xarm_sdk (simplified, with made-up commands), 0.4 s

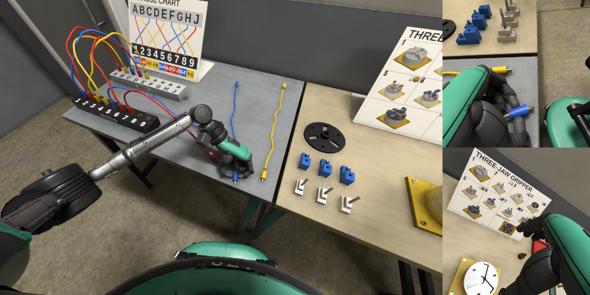R 296 -501 422, 1 0 -100, 86 -51 1, 96, tips 15 -12 123, 21 106 124, 4 106 125, -13 107 122, -28 104 102. L 348 -19 -3, -46 -2 -89, -6 100 0, 6, tips 18 -27 107, 19 -54 109, 6 -43 74, -10 -41 66, -22 -39 59. Base. Head 5 48. Camera 127 6 473, 57 6 -82, 8 -100 -1
right.set_servo_cartesian([296.5, -500.5, 422.3, 179.6, -0.2, 59.5])
right.set_gripper_position(850)
right.move_thumb(15.0, -12.1, 123.1)
right.move_index(21.1, 105.7, 124.2)
right.move_middle(4.0, 106.3, 125.3)
right.move_ring(-12.5, 106.7, 121.6)
right.move_little(-28.1, 104.4, 102.2)
left.set_servo_cartesian([348.3, -18.6, -3.3, 179.8, -27.3, -176.4])
left.set_gripper_position(55)
left.move_thumb(17.6, -27.4, 106.6)
left.move_index(19.2, -54.0, 108.6)
left.move_middle(6.1, -43.2, 74.5)
left.move_ring(-9.7, -40.5, 66.1)
left.move_little(-21.5, -39.3, 59.1)
base.move(0.0, 0.0, 0.0)
head.move(4.8, 48.2)

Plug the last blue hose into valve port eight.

right.set_servo_cartesian([296.5, -500.6, 422.2, 179.6, -0.2, 59.5])
left.set_servo_cartesian([347.4, -18.5, 29.9, 180.3, -26.8, -177.1])
left.set_gripper_position(0)
left.move_thumb(19.0, -43.7, 100.0)
left.move_index(21.7, -40.6, 97.8)
left.move_middle(6.2, -43.4, 69.2)
left.move_ring(-9.7, -40.5, 61.5)
left.move_little(-20.5, -40.4, 55.5)
head.move(4.8, 48.1)
